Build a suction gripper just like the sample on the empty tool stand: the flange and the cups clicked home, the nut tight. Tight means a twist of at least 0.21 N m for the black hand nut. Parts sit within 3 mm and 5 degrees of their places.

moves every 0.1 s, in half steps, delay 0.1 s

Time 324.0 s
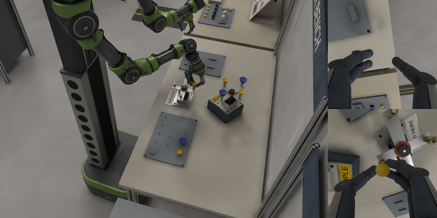C549 R542804556498600501421498561012t500484645i512514646m488512646e457745520 L538812689499600500417499556036t500527645i512474647m488474646e488748622

R496484500
hold
hold
hold
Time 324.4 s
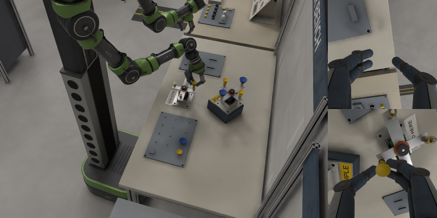C549 R542802557498600501421498561014t500483644i512515646m488513646e456745520 L538812689499600500417499556036t500527645i512474647m488474646e488748622

R498498498
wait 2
R498498498502500498500
R498500498
hold
R498502498502500500500
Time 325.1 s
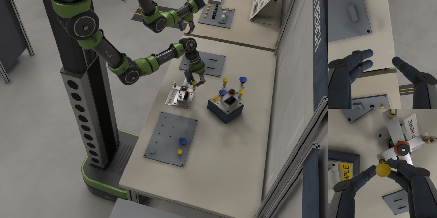C549 R542802556499600502421498561014t500483644i512516646m488513646e456745519 L538812689499600500417499556036t500527645i512474647m488474646e488748622

R498502498
R498504498
R498506500
R498506500
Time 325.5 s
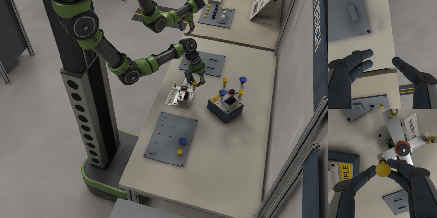C549 R542803556499600502421498561014t500483644i512516646m488513646e456745519 L538812689499600500417499556036t500527645i512474647m488474646e488748622

R498506500
hold
hold
hold
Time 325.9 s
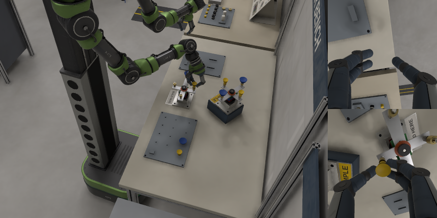C549 R542804556499600502421498561014t500483644i512516646m488513646e456745519 L538812689500600500417499556036t500527645i512474647m488474646e488748622

R496500498
R496498498
hold
R496498498
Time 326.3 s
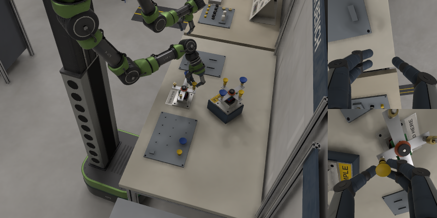C549 R542804556499600502421498561014t500483644i512516646m488513646e456745519 L538812689499600500417499556036t500527645i512474647m488474646e488748622

R496498498
R496500498
R496502498
R498504498
hold
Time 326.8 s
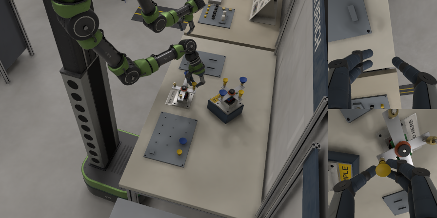C549 R542804556499600502421498561014t500483644i512516646m488513646e456745519 L538812689499600500417499556036t500527645i512474647m488474646e488748622

hold
hold
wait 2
R498500498t500512496i500489496m500490496
Rt500504499i500496499m500497499
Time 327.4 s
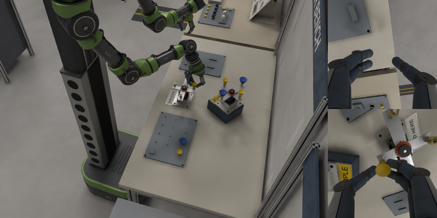C549 R542804556499600502421498561014t500483644i512516646m488513646e456745519 L538812689499600500417499556036t500527645i512474647m488474646e488748622

Rt500499500i500501500m500501500
Rt500498500i500502500m500502500
Rt500497500i500503500m500503500
R496500500t500496500i500504500m500504500
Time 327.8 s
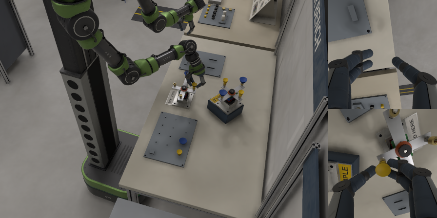C549 R543805556499600502421498561020t500480645i512519646m488516647e456745519 L538812689499600500417499556036t500527645i512474647m488474646e488748622

Rt500493500i500506500m500510500
Rt500495500
Rt500497501m500506500
hold
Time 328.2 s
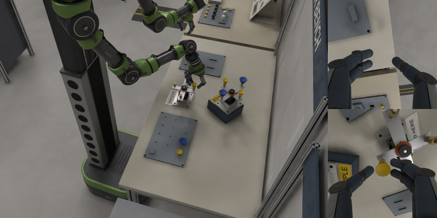C549 R542805556499600502421498561033t500474645i512524646m488524647e456745519 L538812689499600500417499556036t500527645i512474647m488474646e488748622

hold
hold
R496476496500502500500t500497500i500504500m500503500 L516502498500488490500t500504500i500495500m500496500
R494454488500504500500 L536506499500476482500t500513500i500487500m500487500
R489438462500510498500i500503500 L550508499501466476500t500520500i500479500m500479500
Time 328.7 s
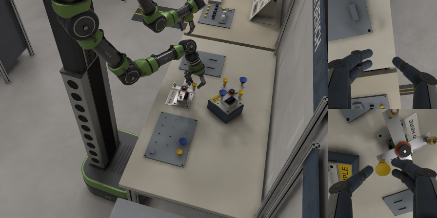C549 R542803556499600502421498561036t500473646i512526646m488526647e456745519 L539812689502600500416501554040t500529645i512472647m488472647e488748622

R480442427500516500500 L554508499501462474500t500525500i500475500m500474500
R471460395498522500500 L554506499501460474500t500527500i500473500m500473500
R463482375498524500500 L552504499501460476500t500527500i500473499m500477500
R460502367498524500500 L550502499499460478500t500520500i500484500m500481500
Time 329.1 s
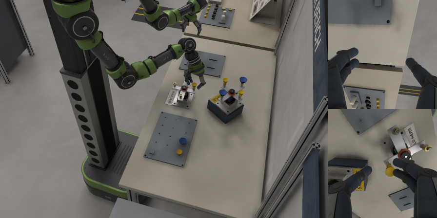C549 R539795542500600502428498569040t500471646i512528646m488528647e450749512 L550814689517599503407515533108t500564646i512438648m488439647e492746625

R460514365498524500500 L548500501499458480500i500488499m500487499
R462522367498524500500 L544500499497458480500
R464528369498524500500 L542498501496456482500
R464534369498524500500 L540498501494456482500
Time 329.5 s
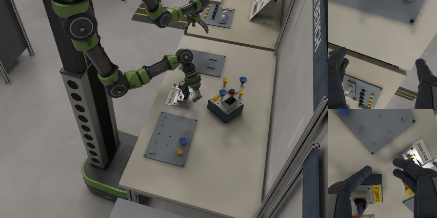C549 R533798521500600502438499578040t500471646i512528646m488528647e441752504 L558814689526596507404525510126t500575646i512426647m488426646e495744628

R464538369498524500500 L538498501494456484500
R462540369498524500500 L536496499494456486500
R462542369498524500500 L532496497494456488500
R464546371498522500500 L530494499492454490500
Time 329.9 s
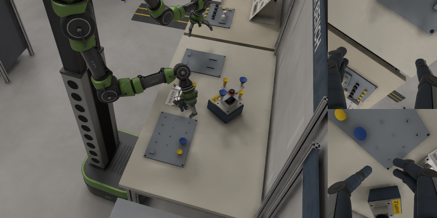C549 R528803502500600501448499585040t500471646i512528646m488528647e435754500 L564814689531594511406532488126t500575646i512426646m488426646e497742630

R463550373498522500500 L528494497492454492500
R465554377498522500500 L526494497490454494500
R467556383498524498500 L524494497490456494500
R469558395498522498500 L522494495490456496500
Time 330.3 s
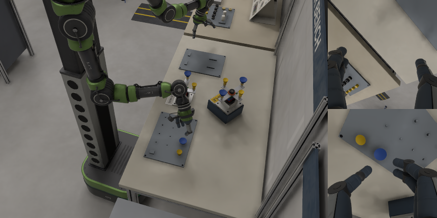C549 R523811482500600501459499591040t500471646i512528646m488528647e430755497 L569814689532594515414535463126t500575646i512426646m488426646e501740632

R474556411498518500500 L520492495490454498500
R480552435498514500500 L518492490488454500500
R485546456498510500500 L514492490488454500500
R491536476 L514492488486456502500
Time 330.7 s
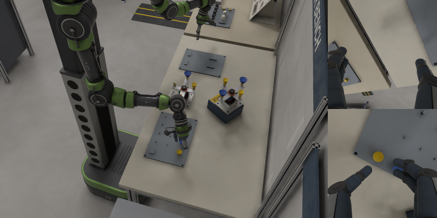C549 R519822468500600501469499595040t500471646i512528646m488528647e428755495 L573813688528594518429533438126t500575646i512426646m488426646e505736635

R494526488498504500500 L510492488486458502500
L506492490490470502500
R498506498
hold
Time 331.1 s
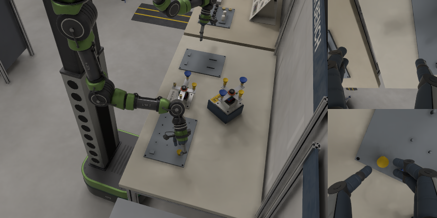C549 R519825466500600500470500595040t500471646i512528646m488528647e429755495 L574812687524596517441528424126t500575646i512426646m488426646e506734637

hold
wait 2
L498498500
R498502498500494498500
R498510498500486498500
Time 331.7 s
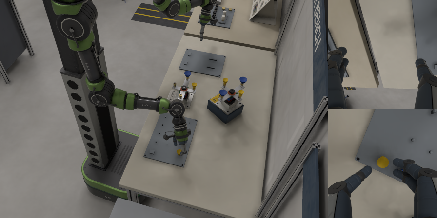C549 R519825466500600500470500595040t500471646i512528646m488528647e429755495 L574812687524596517442528424126t500575646i512426646m488426646e507734637

R496518498500482500500
R496524498500486500500
R498526500
R498526500
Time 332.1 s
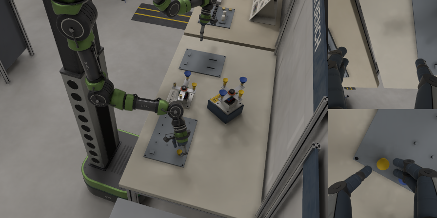C549 R518828466500600500463500593040t500471646i512528646m488528647e428755495 L574812687524596517442528424126t500575646i512426646m488426646e507734637

R498524500
R498520498
R498516498
R498512498
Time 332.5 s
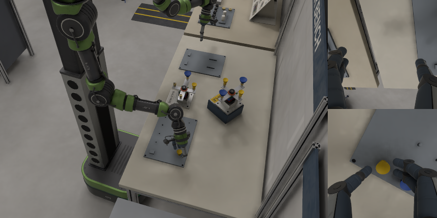C549 R519832466500600500462500593040t500471646i512528646m488528647e429755495 L574812687524596517442528424126t500575646i512426646m488426646e507734637

hold
hold
hold
Rt500505500i500496500m500496500
Ri500495500m500495500
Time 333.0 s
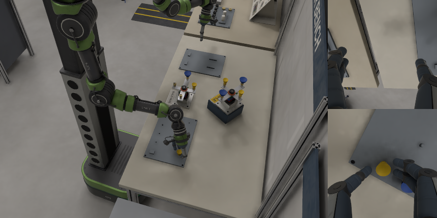C549 R519833466500600500462500593040t500471646i512528646m488528647e429755495 L574812687524596517442528424126t500575646i512426646m488426646e507734637

Rt500505500m500495500
Rt500505500i500495500m500495500
Rt500505500i500495500m500495500
Rt500505500m500495500
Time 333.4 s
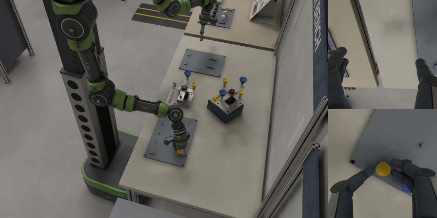C549 R519833466500600500462500593029t500477646i512523646m488522647e429755495 L574812687524596517442528424126t500575646i512426646m488426646e507734637

Rt500505500i500495500m500495500
Rt500505500i500495500m500495500
Rt500501500m500499500
Rt500505498i500498499m500496499
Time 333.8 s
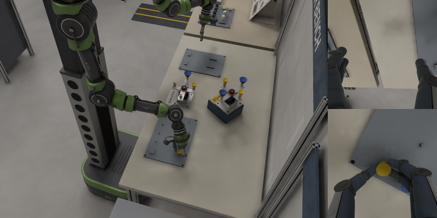C549 R519833466500600500462500593020t500481646i512518647m488518647e429755495 L574812687524596517442528424126t500575646i512426646m488426646e507734637

Rt500512495i500493497m500491497
Rt500518492i500489495m500487495
Rt500513495i500491497m500489496
Ri500490497m500488496
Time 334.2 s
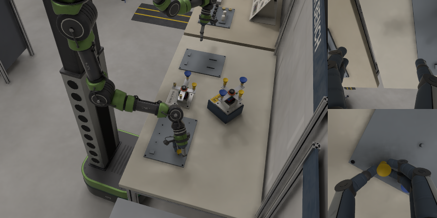C549 R519833466500600500462500593016t500484645i512517646m488517647e429755495 L574812687524596517442528424126t500575646i512426646m488426646e507734637

hold
Rt500511496i500490497
hold
hold
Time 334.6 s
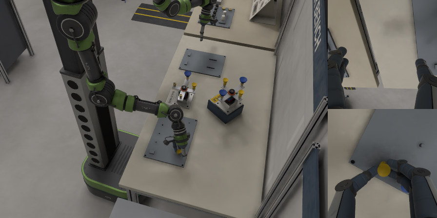C549 R519833466500600500462500593013t500485644i512516646m488515646e429755495 L574812687524596517442528424126t500575646i512426646m488426646e507734637

R498476502500498500500t500513495i500489496m500489495 L500494494496486502500
R498448506500496500500m500488495 L504492488490472506500
R497418528502490500500i500488496 L506488482486462508500
R497404552502486500500t500513495 L507488480484458510500
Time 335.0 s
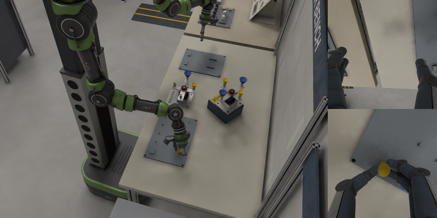C549 R519830466500600500461500592012t500486644i512516646m488515646e428755495 L575812686522596516446526420126t500575646i512426646m488426646e507734637

R494404582500482500500t500515494i500487495m500487495 L503488478484458510500
R493412606500482500500i500486495m500486495 L503486476484458512500
R493424622500480500500 L501484474482458514500
R492436630502480500500 L503482472482458514500
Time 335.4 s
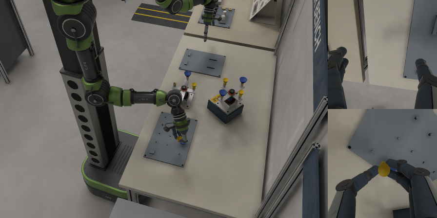C549 R519815477501600500454501589011t500487644i512516646m488514646e424755496 L576810683513598512465516408126t500575646i512426646m488426646e510731639

R494446636502480500500 L501480470480460515500
R494454638502480500500 L501480470482464516500
R494458640502480500500 L499484476486474512500
R492462642502480502500
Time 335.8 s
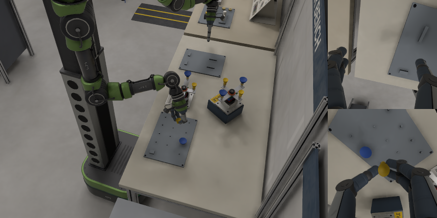C549 R518806499501600499444501583011t500487644i512515646m488514646e423755497 L576808678502600503486503401126t500575646i512426646m488426646e513728641

R492466644502480502500 L496494494
R492470646502480502500
R494474646502480500500
R494478646502480500500
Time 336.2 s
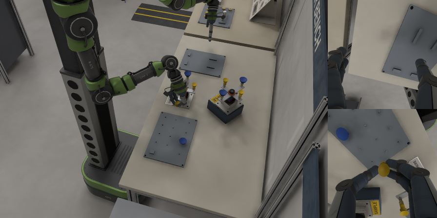C549 R517800522500600500435500576011t500487644i512515646m488514646e427755499 L576807677500600500492500400126t500575646i512426646m488426646e513727642

R494484646502480500500
R494488642502480500500
R492496632502482500500
R493502616502484500500
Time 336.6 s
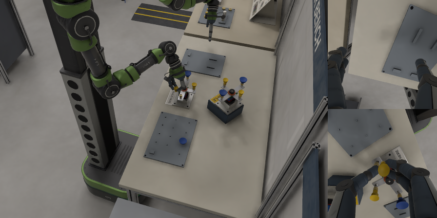C549 R517797548500600500426501568011t500487644i512515646m488514646e436753509 L576807677500600500492500400126t500575646i512426646m488426646e513727642

R494512590502486500500
R494520566502490500500
R495524538
R495520520
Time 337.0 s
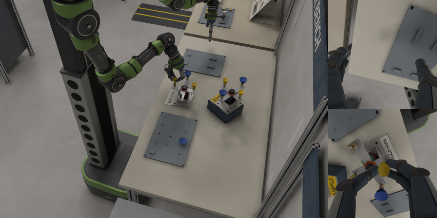C549 R516799562500600500422500562011t500487644i512515646m488514646e439752514 L576807677500600500492500400126t500575646i512426646m488426646e513727641

R498514506500498500500
hold
hold
hold
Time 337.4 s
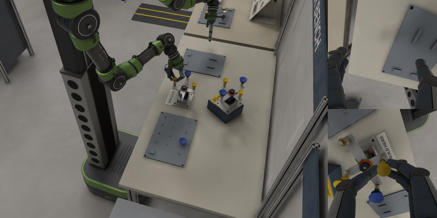C549 R516802564500600500421500561013t500485645i512516646m488515647e440751515 L576807677500600500492500400126t500575646i512426646m488426646e513727641

hold
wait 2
L496496496
hold
hold
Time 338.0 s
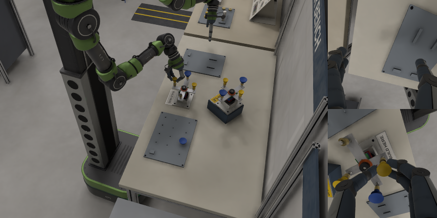C549 R516802564500600500421500561015t500484645i512517646m488515647e440751515 L576807677500600500492500400126t500575646i512426646m488426646e513727641

L496496498
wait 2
R498496496504500502500
R498496494506500504500
R498498494
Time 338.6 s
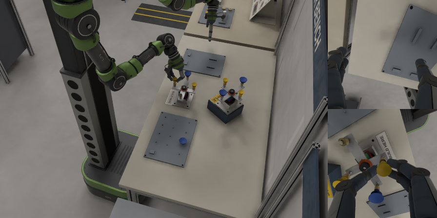C549 R516802564499600501421499561015t500484645i512517646m488515647e440751515 L576807677500600500492500400126t500575646i512426646m488426646e513727641

R498502496
R498504498
R498506500
R498506500
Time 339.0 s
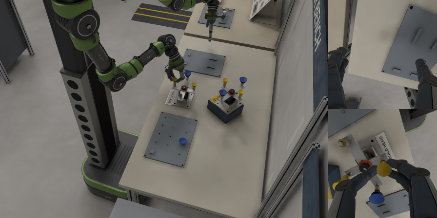C549 R516802564498600502421497561015t500484645i512517646m488515647e440751514 L576806676500600500492500400126t500575646i512426646m488426646e513727641

R498506500
hold
hold
hold
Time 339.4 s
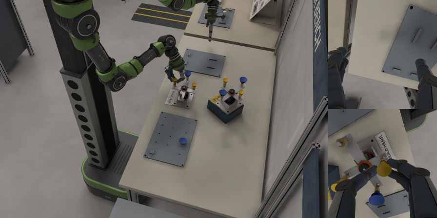C549 R516803564498600502421497561015t500484645i512517646m488515647e440751514 L576806677500600500492500400126t500575646i512426646m488426646e513727641

R496502498
R496504498t500512495i500488495m500488495
Rt500504499i500496499m500496499
Rt500499500i500501500m500501500
Rt500498500i500502500m500502500
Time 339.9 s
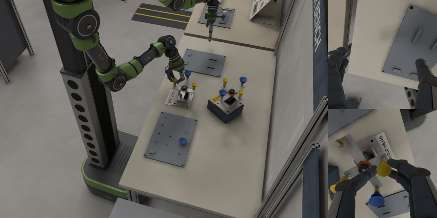C549 R516804564498600503421497561016t500483645i512517647m488516647e440751514 L576806677500600500492500400126t500575646i512426646m488426646e513727641

Rt500497500i500503500m500503500
Rt500497500i500504500m500504500
Rt500492500i500508500m500509500
Rt500494500i500505500m500507500
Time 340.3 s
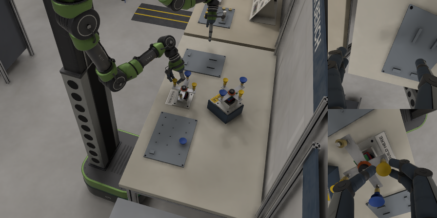C549 R516804564498600502421497561024t500480645i512521647m488520647e440751514 L576806677500600500492500400126t500575646i512426646m488426646e513727641

Rm500504500
hold
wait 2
R496476496500502500500t500492500i500508500m500508500
R498454490500504500500t500491500i500509500m500509500
